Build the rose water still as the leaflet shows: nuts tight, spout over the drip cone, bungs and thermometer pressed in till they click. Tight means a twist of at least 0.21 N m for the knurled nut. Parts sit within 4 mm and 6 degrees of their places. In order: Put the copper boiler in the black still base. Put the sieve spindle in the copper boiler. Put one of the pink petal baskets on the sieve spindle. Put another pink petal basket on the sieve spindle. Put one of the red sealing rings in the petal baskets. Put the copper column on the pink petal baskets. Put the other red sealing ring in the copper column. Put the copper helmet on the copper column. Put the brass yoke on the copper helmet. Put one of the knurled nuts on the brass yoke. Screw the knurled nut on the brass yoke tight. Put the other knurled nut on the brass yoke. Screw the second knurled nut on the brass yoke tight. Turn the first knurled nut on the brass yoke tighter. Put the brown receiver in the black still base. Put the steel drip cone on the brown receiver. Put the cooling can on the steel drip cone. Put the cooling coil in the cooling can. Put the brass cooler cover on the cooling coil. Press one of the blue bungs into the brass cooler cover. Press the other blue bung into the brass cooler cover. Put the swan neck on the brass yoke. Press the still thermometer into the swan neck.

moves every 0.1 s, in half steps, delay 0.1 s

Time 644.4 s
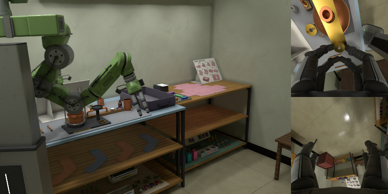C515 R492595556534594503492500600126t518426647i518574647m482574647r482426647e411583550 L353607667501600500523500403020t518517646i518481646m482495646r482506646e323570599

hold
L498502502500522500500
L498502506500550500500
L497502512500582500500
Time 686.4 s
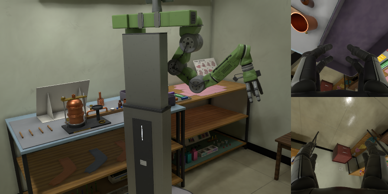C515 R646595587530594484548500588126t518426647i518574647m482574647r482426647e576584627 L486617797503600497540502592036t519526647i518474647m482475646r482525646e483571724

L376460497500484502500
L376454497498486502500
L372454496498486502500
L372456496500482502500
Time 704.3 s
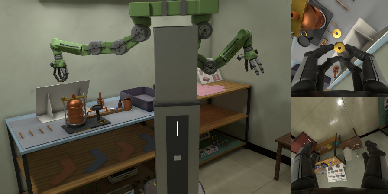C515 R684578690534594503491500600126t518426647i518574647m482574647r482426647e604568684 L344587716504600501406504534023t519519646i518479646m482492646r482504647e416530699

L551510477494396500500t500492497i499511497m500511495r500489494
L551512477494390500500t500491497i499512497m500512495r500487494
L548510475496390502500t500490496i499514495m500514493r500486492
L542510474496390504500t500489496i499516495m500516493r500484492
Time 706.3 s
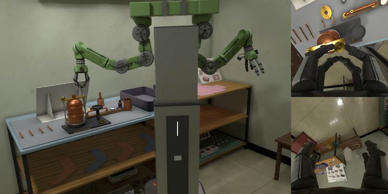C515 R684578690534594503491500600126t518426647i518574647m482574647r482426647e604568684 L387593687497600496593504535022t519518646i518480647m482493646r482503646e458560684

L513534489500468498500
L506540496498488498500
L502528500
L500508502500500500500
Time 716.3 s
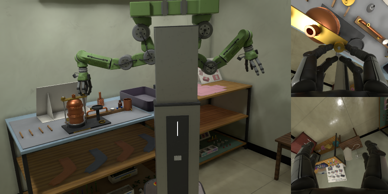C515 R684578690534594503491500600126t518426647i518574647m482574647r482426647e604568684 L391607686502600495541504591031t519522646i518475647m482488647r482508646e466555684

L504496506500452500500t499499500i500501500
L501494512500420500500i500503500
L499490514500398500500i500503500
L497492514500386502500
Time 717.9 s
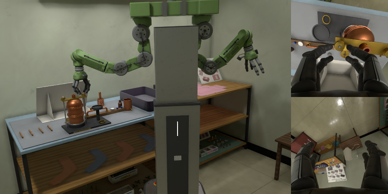C515 R684578690534594503491500600126t518426647i518574647m482574647r482426647e604568684 L384604691500600503432502427034t518525647i518475647m482475647r482525647e457564684

L495500484500384500500e500504496
L501498482500384500500e504500496
L505498482500382500500e506502496
L509498485498382498500e508502496
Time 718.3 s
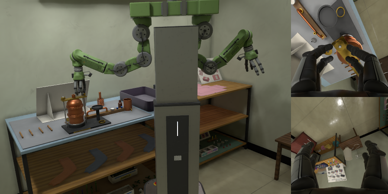C515 R684578690534594503491500600126t518426647i518574647m482574647r482426647e604568684 L382605688499600502508502400034t518525647i518475647m482475647r482525647e457566683

L513500485500382498500e510500497
L515500487500384498500e512500497
L517500489500384500500e514500497
L518504493500382498500e516502499
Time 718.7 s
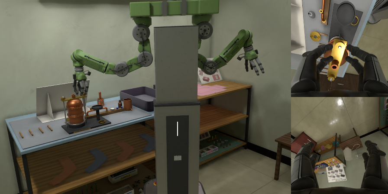C515 R684578690534594503491500600126t518426647i518574647m482574647r482426647e604568684 L384604685499600500579501439034t518525647i518475647m482475647r482525647e458565683

L518506495500382498500e514502499
L518508499502384500500e514508499
L518508503502388500500
L514506505502406500500
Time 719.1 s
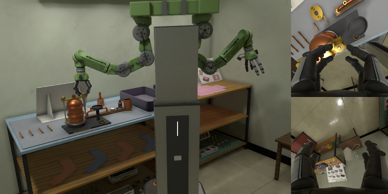C515 R684578690534594503491500600126t518426647i518574647m482574647r482426647e604568684 L388606684500600500598500518034t518525647i518475647m482475647r482525647e462566682

L508504504500430500500
L504502502500462498500
hold
L500498500500498500500
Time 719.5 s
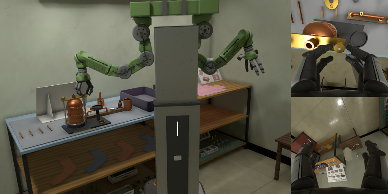C515 R684578690534594503491500600126t518426647i518574647m482574647r482426647e604568684 L390607685500600500576500565034t518525647i518475647m482475647r482525647e463570683

hold
hold
L502498498t500497500i500503500m500503500r500497500
L502496498t500495500i500505500m500505500r500495500
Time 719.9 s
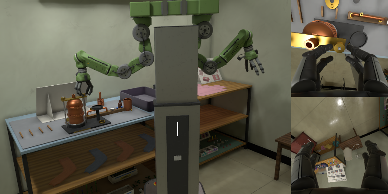C515 R684578690534594503491500600126t518426647i518574647m482574647r482426647e604568684 L390607685500600500576500565034t518525647i518475647m482475647r482525647e462570683

L502496498i500505500
L502498498500504500500t500495500i500505500m500505500r500495500
L498500496500524500500t500495500i500505500m500505500r500495500
L494500496500548500500t500496499i500506498m500505499r500495499
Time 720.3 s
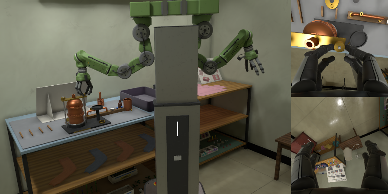C515 R684578690534594503491500600126t518426647i518574647m482574647r482426647e604568684 L390606685500600500577500563024t518519647i518479647m482480647r482520647e463569682

L490500493500580500500t500488495i500520492m500517493r500483493
L486500495500604500500t500479490i500531485m500527486r500473486
L482500497500614500500t500480491i500530485m500523488r500477488
L482500499500616500500i500530486m500514493r500486493
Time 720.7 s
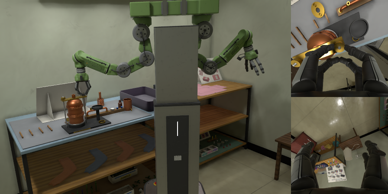C515 R684578690534594503491500600126t518426647i518574647m482574647r482426647e604568684 L387607684500600500600500508020t518517646i518481646m482495641r482506641e461567682

L486498503500618500500t500482492i500528488m500512495r500488495
L488498507500618502500t500482493i500526489m500511496r500489496
L489498511500616502500t500484494i500526489m500510496r500490496
L493496514500616500500t500485494i500524490m500509496r500491496
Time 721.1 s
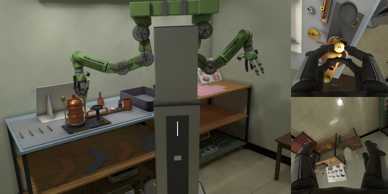C515 R684578690534594503491500600126t518426647i518574647m482574647r482426647e604568684 L384607685500600500573500432020t518517646i518481646m482495642r482506642e459563682

L495496516500618500500t500487495i500522492m500507497r500493497
L499498518500618500500t500489496i500519493m500504498r500496498
L503498518500616500500t500490496i500517494m500502499r500498499
L505498518500616500500t500491497i500516495m500501500r500499500
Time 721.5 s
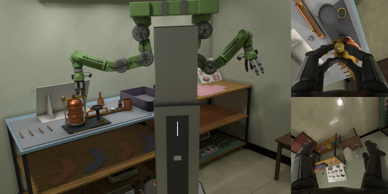C515 R684578690534594503491500600126t518426647i518574647m482574647r482426647e604568684 L383606688500600500499500400020t518518646i518481647m482494642r482506642e458559683

L509498517500618500500t500491497i500514495m500501500r500499500
L513498515500618500500t500492497m500499500r500500501
L515498511500618500500i500513496r500501500
L518500507502616500500t500492497i500512496m500498500r500501500
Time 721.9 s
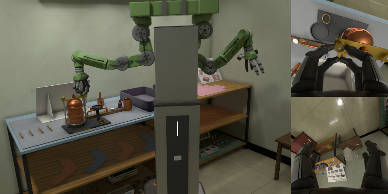C515 R684578690534594503491500600126t518426647i518574647m482574647r482426647e604568684 L384606692500600499425500434021t518518647i518481647m482493643r482507643e459556685

L520500501500616500500t500493497i500511496r500502500e516498499
L520500497500618500500t500492497i500512496r500501500e516506499
L518500495500618500500t500490496i500514495m500502499r500498499e516508497
L519498491500616500500t500487495i500518493m500507497r500493497e514508497
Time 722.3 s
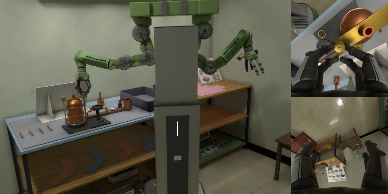C515 R684578690534594503491500600126t518426647i518574647m482574647r482426647e604568684 L388607692500600500401500512021t518519647i518481647m482491643r482509643e463555685

L517498487500616500500t500486495i500520493m500509497r500492497e514508497
L513498485500618500500t500485495i500520492r500493497e510506497
L509498483500618500500t500486495i500519493m500506498e508504496
Re500498500 L507498480500616500500t500487495i500517493m500504498r500495498e506506496
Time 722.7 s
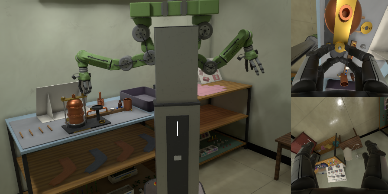C515 R684578690534594503491500600126t518426647i518574647m482574647r482426647e604568684 L391607690500600500442500582020t518518647i518482647m482494642r482506643e466556684

L503498480500616500500t501489496i500515494m500502499r500498499e504500496
L501500482500614500500t501490496i500513495m500500499r500499499e502500496
L499498484500594500500i500513496m500499500r500501500e502496496
L499498488500568500500t500491497i500512496e500494498
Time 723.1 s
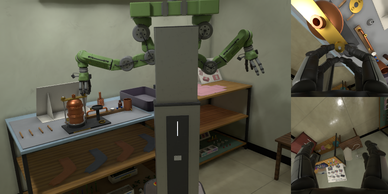C515 R684578690534594503491500600126t518426647i518574647m482574647r482426647e604568684 L391607687500600501519499598021t519518647i518482647m482493642r482507643e467557683

L498498494500538500500t499490496i500514495m500502499r500498499
L500498498t499488496i500516494m500504499r500496499
hold
Li501517494m500504499r500496499
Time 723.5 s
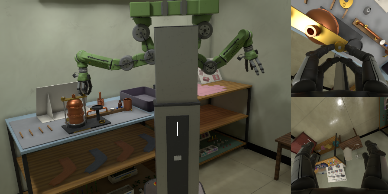C515 R684578690534594503491500600126t518426647i518574647m482574647r482426647e604568684 L391607686500600501541499591021t518518647i518482647m482493642r482507643e467556683

Lt500491497i500513496m500503499r500497499
Lt500497499i500504499m500501500r500499500
Lt500501500i500499500m500499500r500501500
Lt500501500i500499500m500498500r500502500
L500498500500496500500t500502500i500498500m500498500r500502500
L500498502500478500500t500502500i500498500m500497500r500503500
L502496506500452500500t500506500i500495500m500491501r500509501
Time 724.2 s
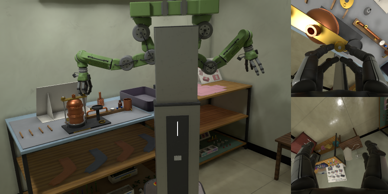C515 R684578690534594503491500600126t518426647i518574647m482574647r482426647e604568684 L391606686500600500539499592025t518521647i518479647m482492643r482509643e467556683

L503492512500420500500i500496499m500487502r500512502
L503490518500398500500t500503500m500488503r500512503
L501492518500386500500m500491502r500509502
L497494518500384500500m500495502
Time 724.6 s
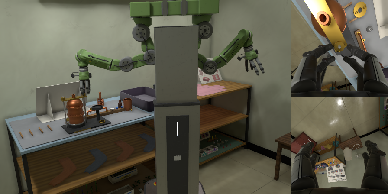C515 R684578690534594503491500600126t518426647i518574647m482574647r482426647e604568684 L391605689500600500481500598034t518526647i518475646m482480645r482520646e467558683

L491496515500382500500m500497501r500503501
L485498511500382500500
L484500507500382500500m500499500
L484500505500384500500m500499500
